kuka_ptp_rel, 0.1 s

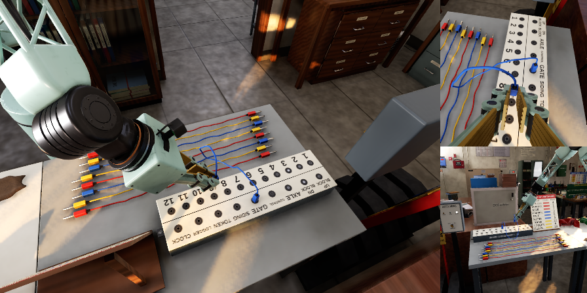R joints 71 33 102 51 45 -108, 471 -711 172, 58 1 -82, 0 -100 -1, 13. Torso joints 15. Base. Camera 361 -997 700, 27 56 -79, 93 -38 5

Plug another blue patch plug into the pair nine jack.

PTP_REL {A1 0.05, A2 0.69, A3 0.35, A4 0.82, A5 -0.59, A6 -1.19}
GRIP(0.1)
